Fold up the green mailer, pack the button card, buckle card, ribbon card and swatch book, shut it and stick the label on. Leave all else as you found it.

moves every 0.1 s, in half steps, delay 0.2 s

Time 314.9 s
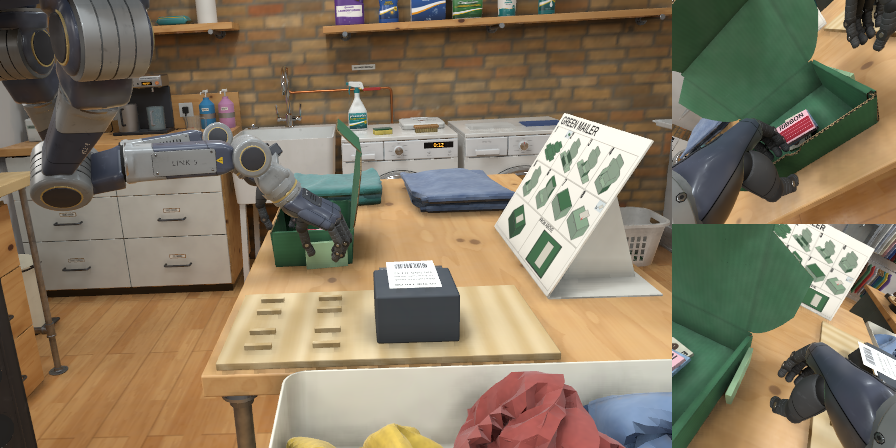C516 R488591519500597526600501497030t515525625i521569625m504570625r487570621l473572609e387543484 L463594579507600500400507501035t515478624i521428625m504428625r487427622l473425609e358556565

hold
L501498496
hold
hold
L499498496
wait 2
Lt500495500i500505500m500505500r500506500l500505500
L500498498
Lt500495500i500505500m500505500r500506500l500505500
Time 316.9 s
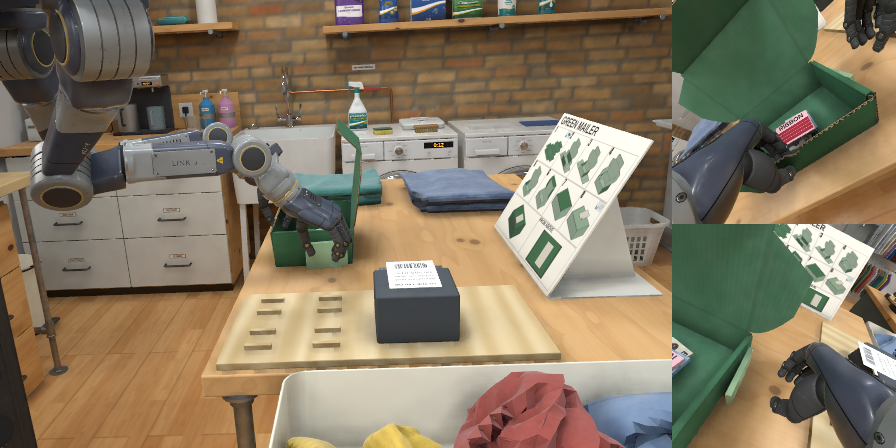C516 R488591519500597526600501497030t515525625i521569625m504570625r487570621l473572609e387543484 L463594578507600500400507501006t516465624i521444626m504444625r487446622l473441609e358556565

Lt501489496i500505497m500501498
Lt502479491i499509495m500504497r501504498
Lt503473487i499512494m500506497r501505498
Lt503475488l500502499
Li499514494m501506498r501505498
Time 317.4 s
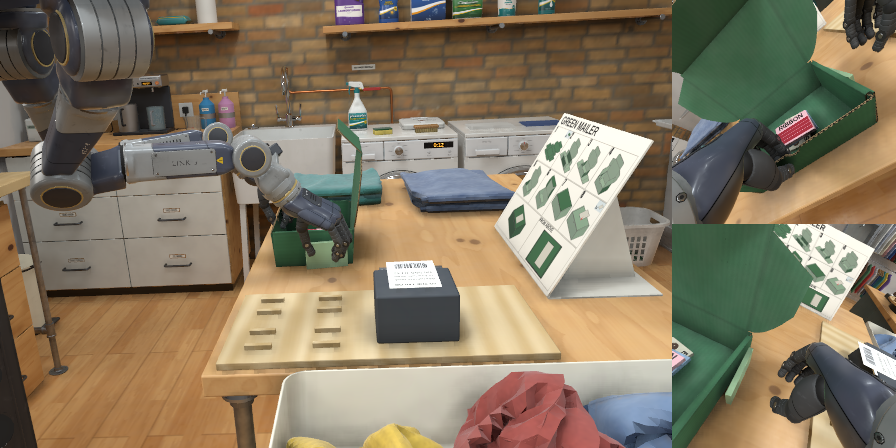C516 R488591519500597526600501497030t515525625i521569625m504570625r487570621l473572609e387543484 L463594578507600500400507501000t515461624i521448625m504447624r487448622l473448610e358556565

Lt502476489
hold
Lm500506497
L507498503500502500500
L517498513500504500500
L527498525500506500500
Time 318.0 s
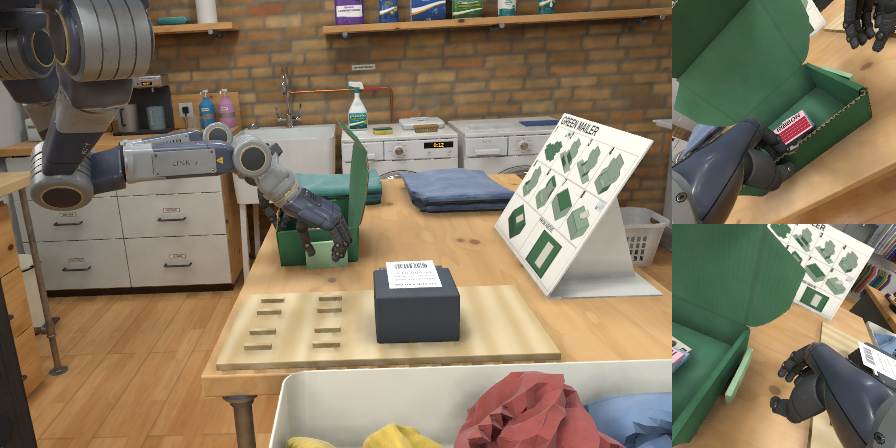C516 R488591519500597526600501497030t515525625i521569625m504570625r487570621l473572609e387543484 L463594578507600500400507501000t516461624i522448625m504448624r487450622l473450609e358556565

L535498534500508500500
L535496534502508500500
L530496529502506498500
L520496518500504498500
hold
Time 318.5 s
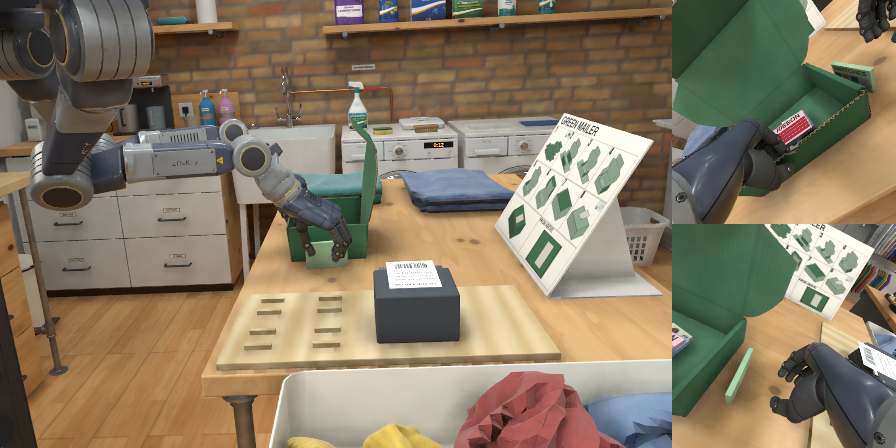C516 R488591519500597526600501497030t515525625i521569625m504570625r487570621l473572609e387543484 L471594586506600500400506508000t516461624i522448625m504449624r488450622l473450609e366550572

L500498498
hold
hold
L500498498
Lt502473487i497516493m501507496r501504498
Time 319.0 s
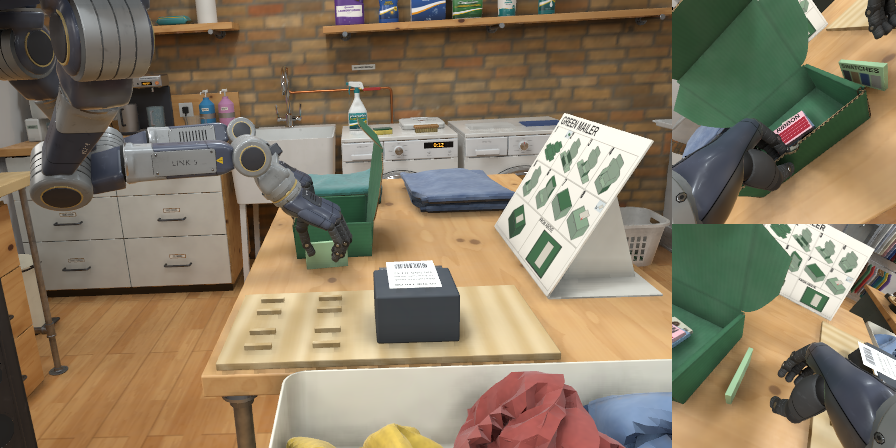C516 R488591519500597526600501497030t515525625i521569625m504570625r487570621l473572609e387543484 L473594588507600499401507509000t516461624i522448625m504449624r488450622l473450609e369548574

Re507518482 Lt502471486i497517492m501508496
Re513536465 Lt502470485i495517491
Re518540458 Lt500469484
Re522540457
R502500500500498500500t500496499i500504500m500503500r500503500l500504500e524538457 Lt500476490i497513494m501506497r500503499
R509500506503488493500t500488499i500512500m500512500r500512500l500511500e526536458 Lt500492497i499505498m500502499r500501500
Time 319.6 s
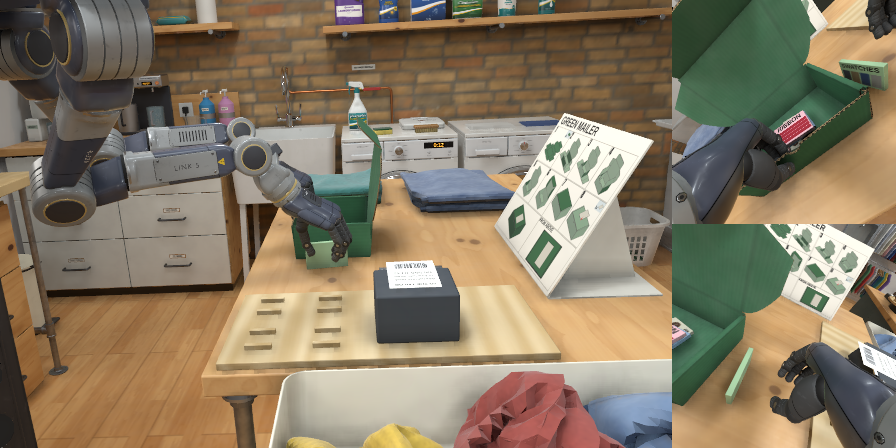C516 R488591519500597526600501497030t515525625i521569625m504570625r487570621l473572609e389549478 L473594588507600499401507509000t517461624i523449625m504449624r488450621l473450609e369548574

R515500513504476487500t500480500i500520500m500519500r500515501l500519499 Lt500501500i501499500m500499500r500499500l500499500
R518500517503470483500t500482500i500517500m500518500r500516501l500516498 L500498498t501502500i501498500m500498500r500498500l500498500
R516498517503468483500m500510500r500511500 L500490498t501503500i501497500m500497500r500496500l500496500e502492508
R511496516503468485500m500504500l500503499 L500456498t500503500i501496500m500496500r500496500l500495500e500482518
R509496516504468487500 L493420497t499512500i500487501m500487501r500484500l500485501
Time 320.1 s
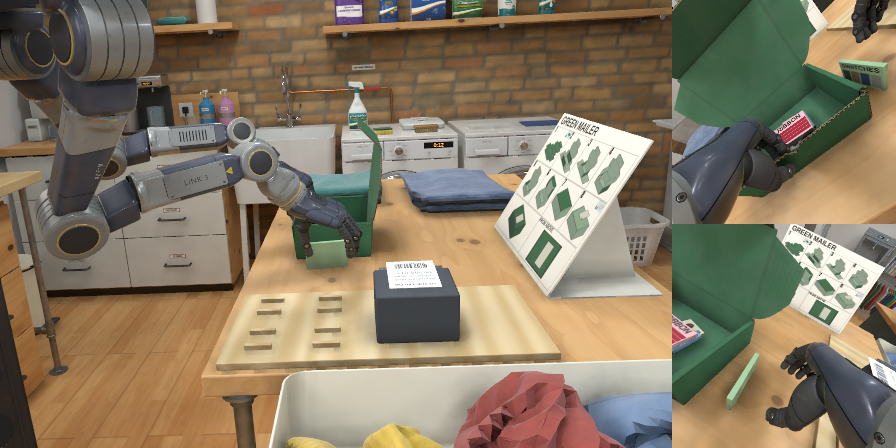C516 R491591522504596528599492512067t515506625i521588625m504588625r487586622l472591608e396559466 L474594588507600499401507509001t517463624i523446625m504448624r488449622l473449609e369548574

R505496515502468487500 L475410497500498500500t498516500i499484500m500484501l498481501
R501496516500466488500l500499501 L452420493500494498500t499511500i498487500m500486501r501491499l500485500
R499496515500466490500l500499500 L429438492501492496500t499504500r500492500l500491500
R496496511500466490500l500500501 L413454493501490494500
R494496509498466490500 L407462492499490494500e427526470
